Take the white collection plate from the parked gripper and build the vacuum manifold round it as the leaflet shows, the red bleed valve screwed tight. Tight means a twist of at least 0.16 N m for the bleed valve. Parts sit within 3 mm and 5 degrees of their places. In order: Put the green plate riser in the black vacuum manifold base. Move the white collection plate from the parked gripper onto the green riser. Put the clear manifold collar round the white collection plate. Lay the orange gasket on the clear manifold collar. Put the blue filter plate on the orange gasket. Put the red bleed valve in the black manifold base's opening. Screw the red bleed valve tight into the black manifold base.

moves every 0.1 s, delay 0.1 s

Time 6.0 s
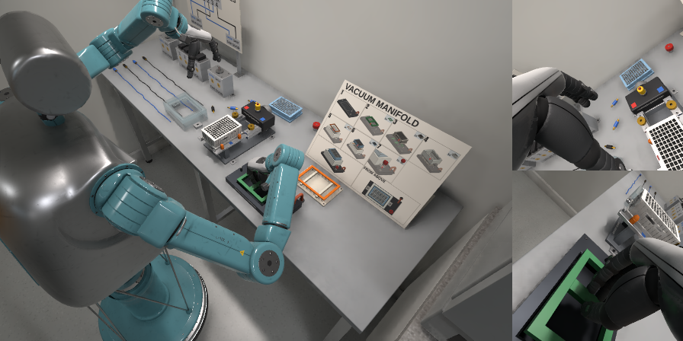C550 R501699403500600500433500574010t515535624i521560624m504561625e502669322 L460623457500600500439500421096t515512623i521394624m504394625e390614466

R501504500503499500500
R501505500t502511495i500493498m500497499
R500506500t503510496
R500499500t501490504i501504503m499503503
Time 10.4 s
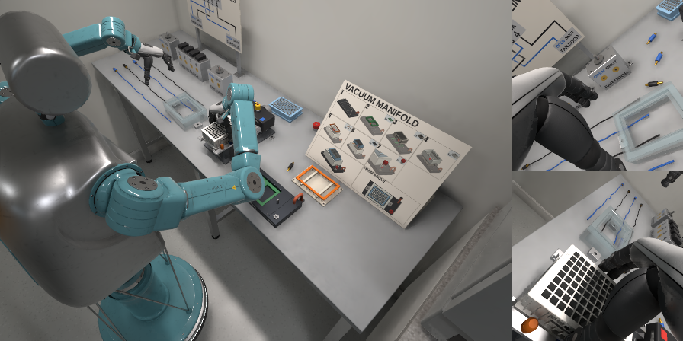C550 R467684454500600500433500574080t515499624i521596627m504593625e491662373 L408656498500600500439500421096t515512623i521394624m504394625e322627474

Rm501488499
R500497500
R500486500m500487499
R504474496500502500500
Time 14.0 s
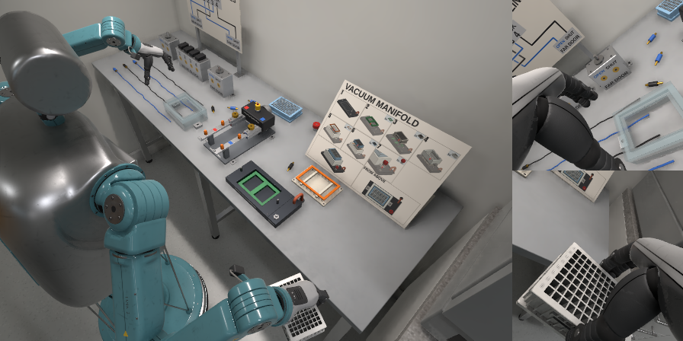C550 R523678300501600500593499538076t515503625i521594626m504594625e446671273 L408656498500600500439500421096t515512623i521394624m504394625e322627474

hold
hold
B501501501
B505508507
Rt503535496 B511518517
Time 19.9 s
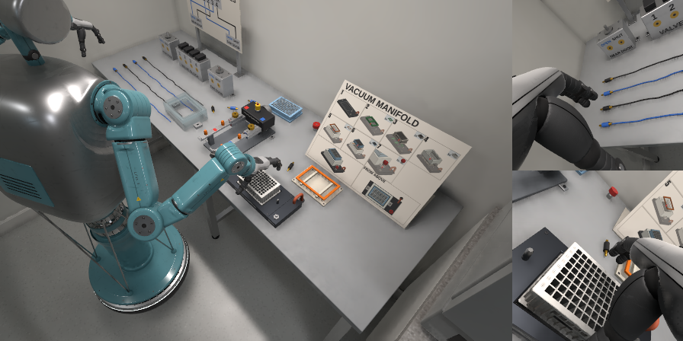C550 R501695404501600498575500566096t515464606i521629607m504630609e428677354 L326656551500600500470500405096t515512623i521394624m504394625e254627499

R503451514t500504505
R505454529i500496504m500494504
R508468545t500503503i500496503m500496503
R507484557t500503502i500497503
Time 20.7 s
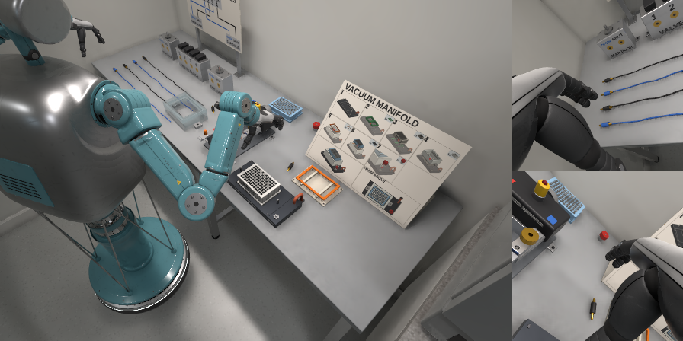C550 R503674436501600497575501566096t515472613i521622613m504622614e463665364 L326656551500600500470500405096t515512623i521394624m504394625e254627499

R480499563502500500500t500497499i500502499m500501500
R477500556
R476501546
R476501540t500499499e527458527
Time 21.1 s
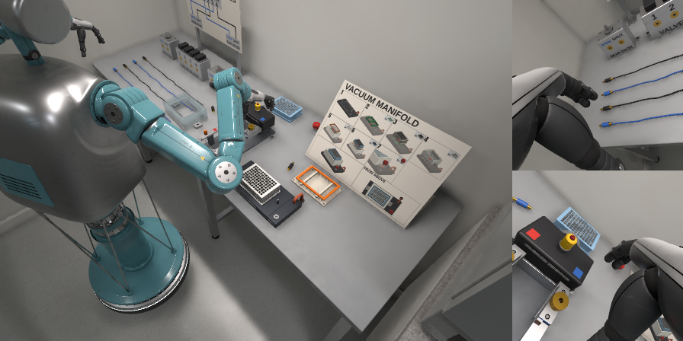C550 R496674461501600498575501566096t515473614i521620614m504622615e480655379 L326656551500600500470500405096t515512623i521394624m504394625e254627499

R477500534501500501500e523457526
R479501526501501501500e513479527
R480501522e502513529
R479501523e495533534
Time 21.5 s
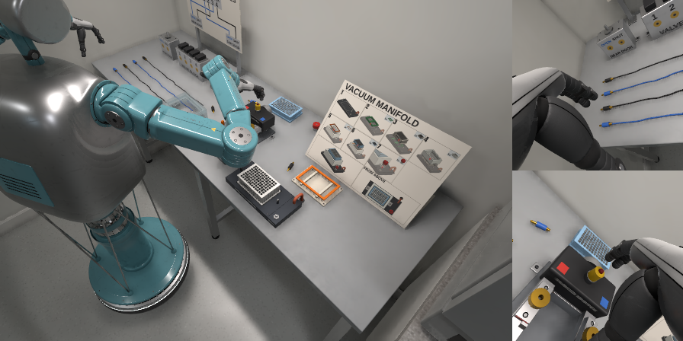C550 R487674475501600498576500565096t515472614i521621614m504622615e489640390 L326656551500600500470500405096t515512623i521394624m504394625e254627499

R476500525e492532540
R466500531e489529551
R454500536501500500500e487521560
R445499536e487507562
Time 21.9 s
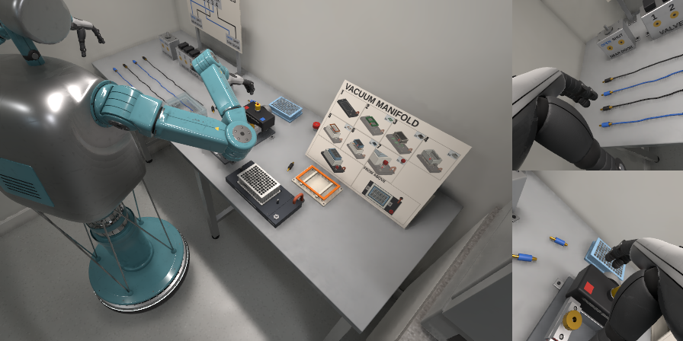C550 R476674485500600499576501565096t515472614i521621614m504622615e485653408 L326656551500600500470500405096t515512623i521394624m504394625e254627499

R442499531e487494559
R439499525e489479556
R437501520500500501500e490466555
R437504515e486462553
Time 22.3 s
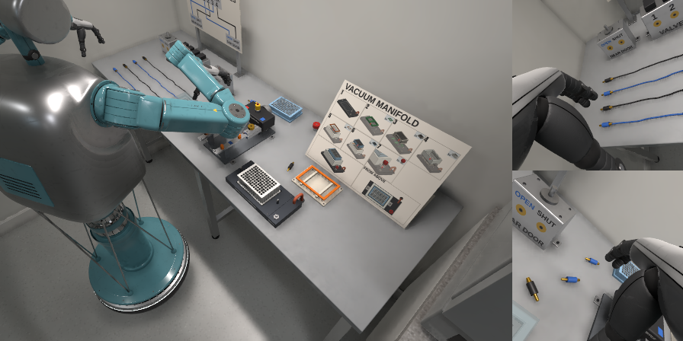C550 R451674499501600500576500565096t515472614i521621614m504622615e480651433 L326656551500600500470500405096t515512623i521394624m504394625e254627499

R441511510e480468548
R452526506500500501500e479481535
R466539503e482492523
R482538501e490497512
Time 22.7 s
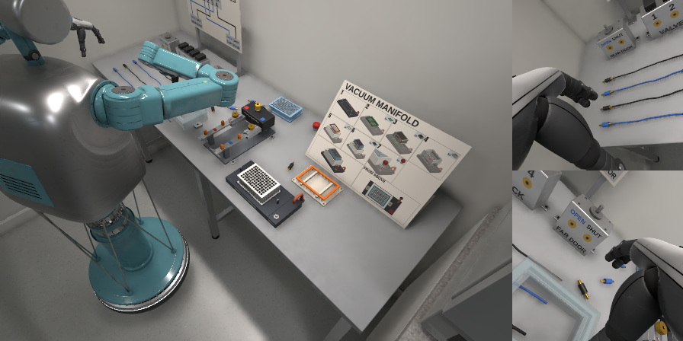C550 R427679504501600500576500564096t515472614i521621614m504622615e472639453 L326656551500600500470500405096t515512623i521394624m504394625e254627499

R493528501e496498505
R499514500e499499501
hold
hold
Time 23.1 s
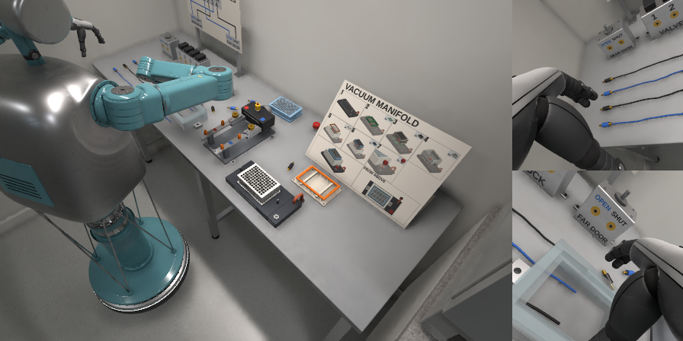C550 R422691504500600500576500564096t515472614i521621614m504622615e469638457 L326656551500600500470500405096t515512623i521394624m504394625e254627499

hold
R500501500
R500505500
R500509500
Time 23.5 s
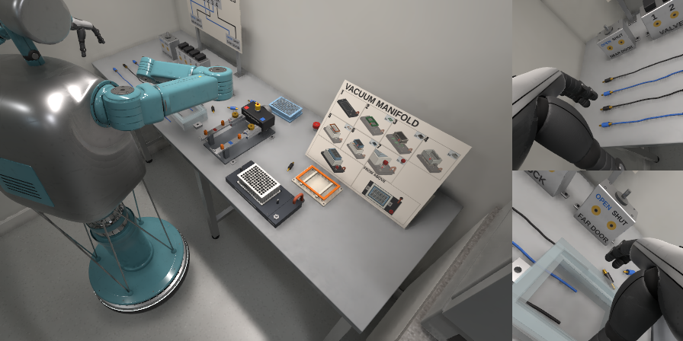C550 R422692504500600500576500565096t515472614i521621614m504622615e469638456 L326656551500600500470500405096t515512623i521394624m504394625e254627499

R500513500
R500515500
R500514499
R500509500
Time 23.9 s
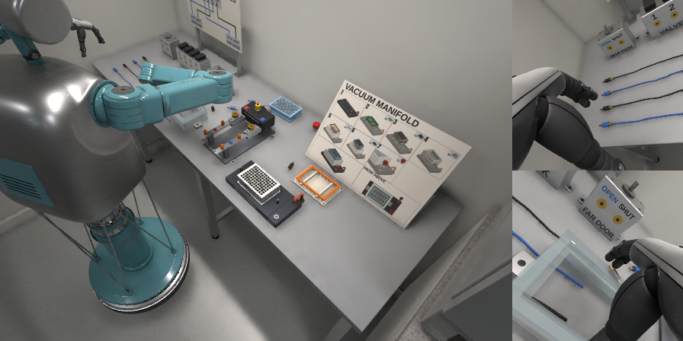C550 R423697504500600499576500565096t515472614i521621614m504622615e469640456 L326656551500600500470500405096t515512623i521394624m504394625e254627499

R500504500
R500502500
hold
R500500500t500503502i500499501m500498502
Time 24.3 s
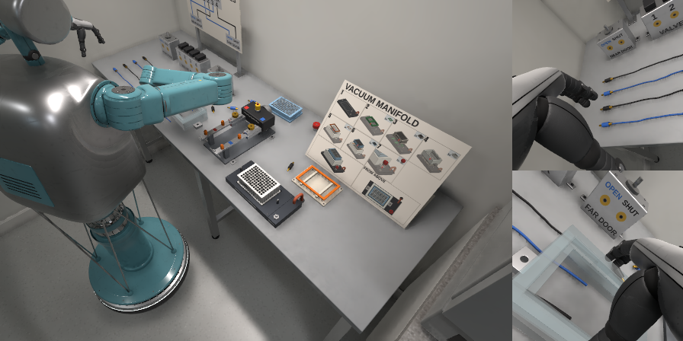C550 R423699504500600500576500565096t515472614i521621614m504622615e469642456 L326656551500600500470500405096t515512623i521394624m504394625e254627499

Rt500505503i500497503m500495503
Rt500505503i500496503m500495504
Ri500495503m500495503
Ri500495503m500496503
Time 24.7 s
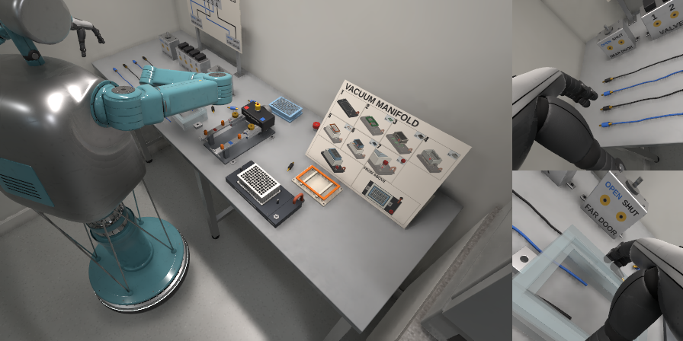C550 R422699504500600500576500565096t515476616i521618616m504618618e469642456 L326656551500600500470500405096t515512623i521394624m504394625e254627499

Rt500501501i500496503m500495503
Rt500502501i500497503m500496503
Rt500503502i500502499m500495503
Rt500503502m500495503
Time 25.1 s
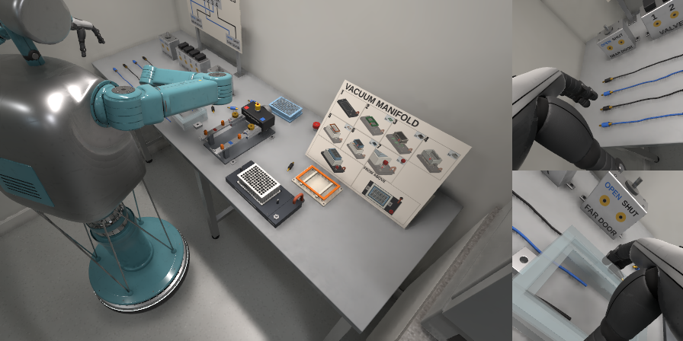C550 R423699504500600500576500565096t515479618i521616619m504613622e469642456 L326656551500600500470500405096t515512623i521394624m504394625e254627499

R500501500500500500500t500503502m500495503
Rt500501500i500498501m500499500
Rt500509503i500490504m500495500
Rt501522505i500482506m500490500
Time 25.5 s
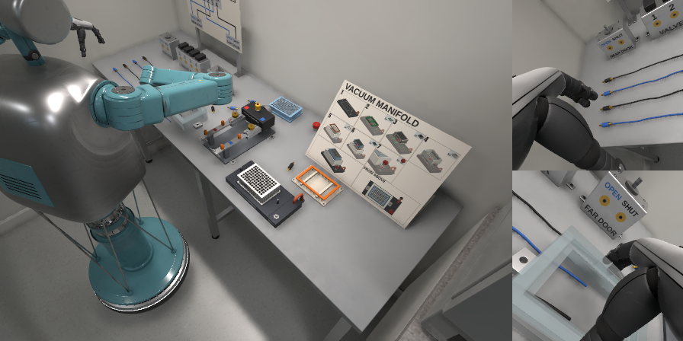C550 R423699504500600500576500565096t515480619i521616618m504611623e469642456 L326656551500600500470500405096t515512623i521394624m504394625e254627499

Rt501532506i500478506m500486502
Ri500481505m500486502
Rt501530505m500485502
R500495500
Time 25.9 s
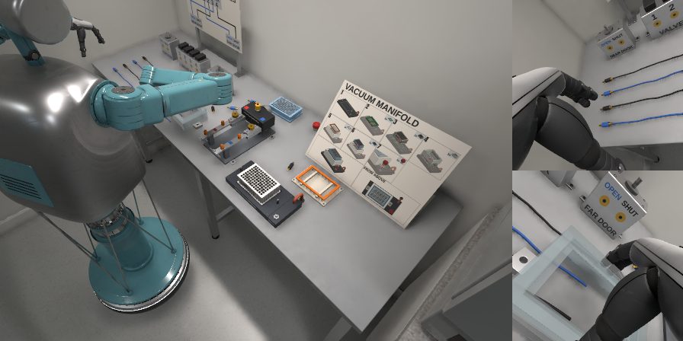C550 R423699504500600500576500565096t515484620i521611620m504610623e469642456 L326656551500600500470500405096t515512623i521394624m504394625e254627499

R500485500
R500470501e502481504
R500456500e504463506
R504445499e506446504
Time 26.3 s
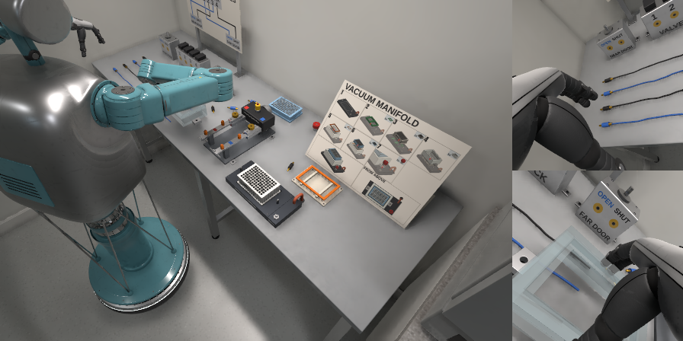C550 R423691504500600500576500565096t516485621i521611620m504610623e469639456 L326656551500600500470500405096t515512623i521394624m504394625e254627499

R510439498500499500500e509445496
R523444495500497500500t498528504i499481506m500483502e518459480
R540458491500495500500e531475460
R553474486500494500500e535487446
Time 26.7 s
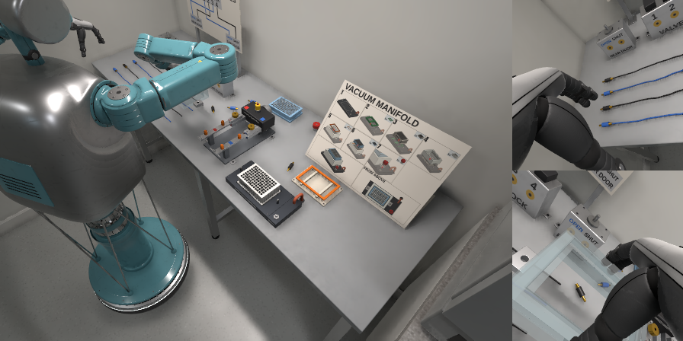C550 R429668502500600500574500567096t517486621i521613619m504612623e474619454 L326656551500600500470500405096t515512623i521394624m504394625e254627499

R558486482500493500500t497526503i500478506e535496435
R558492477500493500500
R557495471500493499500
R555496466500493499500
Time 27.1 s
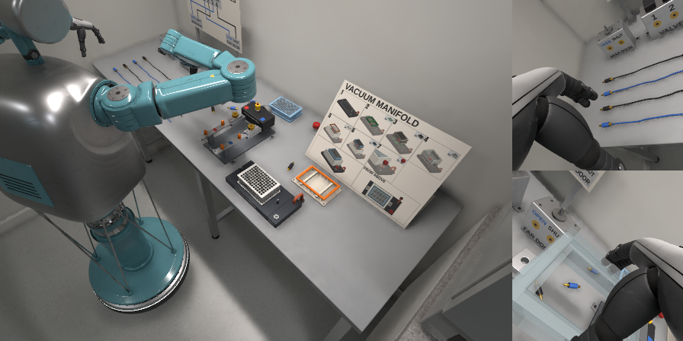C550 R453663494499600500567500574096t516487622i521613619m504612623e488616427 L326656551500600500470500405096t515512623i521394624m504394625e254627499

R553496461500493500500t497525503i499478506m501481502
R549495457500493500500
R545495454500493499500
R541495451499493499500e481510427
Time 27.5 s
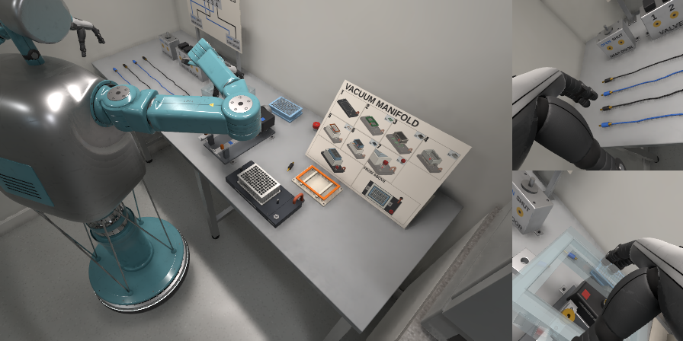C550 R475662478500600501559500581096t515487622i521613619m504612623e492620394 L326656551500600500470500405096t515512623i521394624m504394625e254627499

R538495447499493500500e474514430
R533495444500493500500
R528495441500492500500
R522499444499493500500e462511451
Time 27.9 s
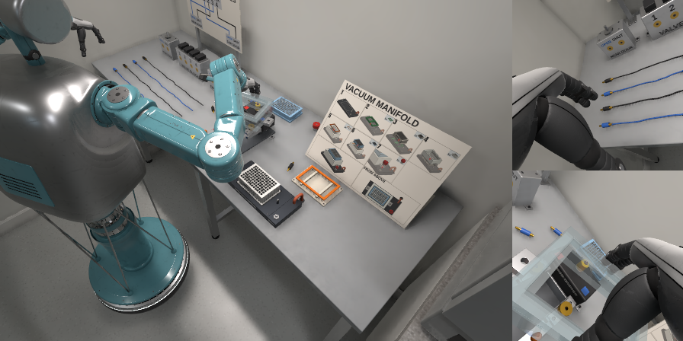C550 R490660455500600501550500587096t515487622i521613619m504612623e481625365 L326656551500600500470500405096t515512623i521394624m504394625e254627499

R517505452499494500500e466512464
R511512466499496500500
R506516481
R502513493500499499500
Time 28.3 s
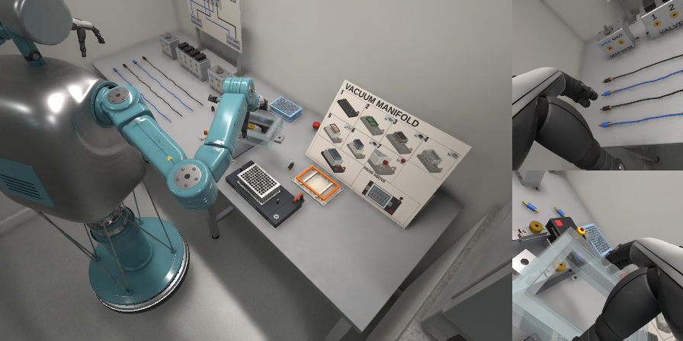C550 R497664437500600500543500590096t515487622i521613619m504612623e467629348 L326656551500600500470500405096t515512623i521394624m504394625e254627499

Rt498524503m501480503
hold
hold
B501500496
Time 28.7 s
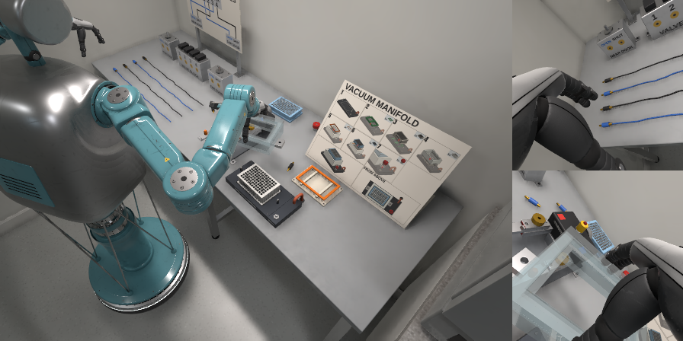C550 R497666436500600500542500591096t515487622i521613619m505612623e465630346 L326656551500600500470500405096t515512623i521394624m504394625e254627499

B506503484
R500499500 B514506469
B521508454
B526509442
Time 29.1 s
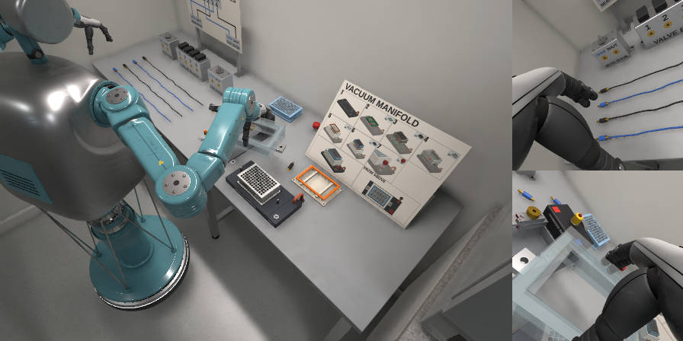C550 R499666431501600500548500588096t515487622i522613619m505612624e461630344 L336656556500600500463500407096t515512623i521394624m504394625e258627507

Rt499523503m500479502 B529510435
B530511433
B529511435
B526510441
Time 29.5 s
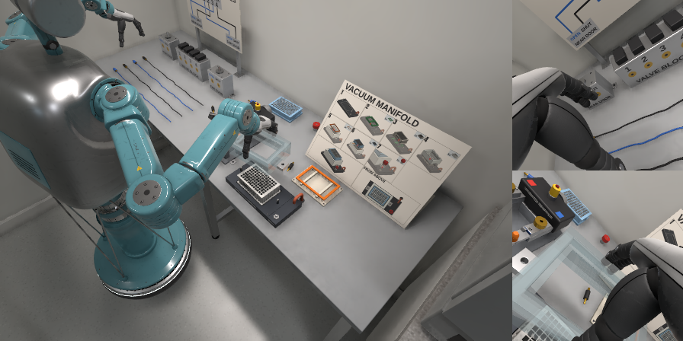C550 R501666415500600500565500576096t515487622i521613619m505612623e448630338 L367656570500600500446500416096t515512623i521394624m504394625e280627536

B521508451
B515505465
B508503482
hold
